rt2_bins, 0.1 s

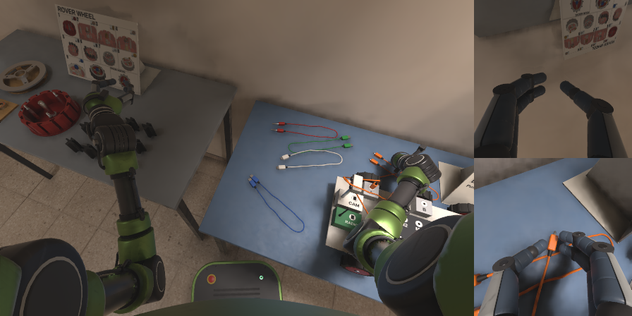R 502 -707 827, 15 -68 -72, -82 -49 29, 17, tips 0 -17 143, 12 18 145, -12 16 145. L 648 341 1155, 96 -3 -27, 14 90 40, 21, tips 0 20 145, 12 -18 146, -12 -19 147. Base. Head -1 60. Camera 100 -3 1647, 50 -1 -87, -3 -100 0

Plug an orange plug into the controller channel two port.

0 128 129 128 128 128 128 224 128 133 127 128 124 127 128 124 127 128 128 128 128 128 128 213 128 128 128 128 128 128 128 128 128 128 128 128 128 128
